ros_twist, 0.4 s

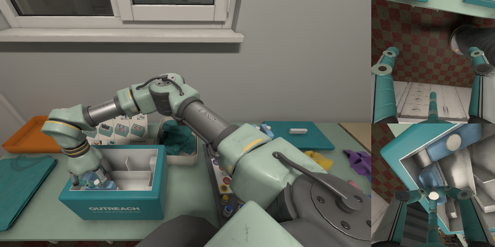R 495 18 217, -11 5 -99, -6 -100 -4, 15, tips 0 -14 145, 15 8 144, -14 7 144. L 413 467 541, 0 0 -100, 0 -100 0, 142, tips 0 82 147, 71 -41 147, -71 -41 147. Base. Head -38 41. Camera 94 -49 728, 59 -47 -66, -62 -79 0

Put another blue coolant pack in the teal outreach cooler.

right_twist: {linear: {x: 0.001, y: -0.002, z: -0.032}, angular: {x: 0.00, y: 0.01, z: 0.00}}
right_gripper: {position: 0.000}
right_thumb: {thumb_x: 0.000, thumb_y: -0.014, thumb_z: 0.010}
right_index: {index_x: 0.014, index_y: 0.010, index_z: 0.013}
right_middle: {middle_x: -0.015, middle_y: 0.009, middle_z: 0.014}
left_twist: {linear: {x: 0.000, y: 0.000, z: 0.000}, angular: {x: 0.00, y: 0.00, z: 0.00}}
left_gripper: {position: 0.142}
left_thumb: {thumb_x: 0.000, thumb_y: 0.000, thumb_z: 0.000}
left_index: {index_x: 0.000, index_y: 0.000, index_z: 0.000}
left_middle: {middle_x: 0.000, middle_y: 0.000, middle_z: 0.000}
cmd_vel: {linear: {x: 0.000, y: 0.000}, angular: {z: 0.000}}
head: {pan: 0.00, tilt: 0.00}
